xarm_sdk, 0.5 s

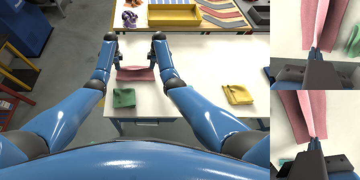R 652 -119 853, -10 7 -99, 99 0 -10, 3. L 645 120 852, -11 -7 -99, -99 2 11, 6. Base. Head 0 62. Camera 96 0 1543, 47 0 -88, 0 -100 0
right.set_servo_cartesian([652.0, -119.0, 852.8, -174.1, -4.0, 89.4])
right.set_gripper_position(30)
left.set_servo_cartesian([645.1, 120.0, 852.1, 173.5, -3.9, -90.4])
left.set_gripper_position(57)
base.move(0.0, 0.0, 0.0)
head.move(0.0, 61.8)

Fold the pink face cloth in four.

right.set_servo_cartesian([659.3, -120.0, 832.9, -170.5, -3.9, 89.2])
right.set_gripper_position(0)
left.set_servo_cartesian([652.2, 119.9, 832.0, 170.0, -4.0, -90.2])
left.set_gripper_position(67)
base.move(0.0, 0.1, 0.0)
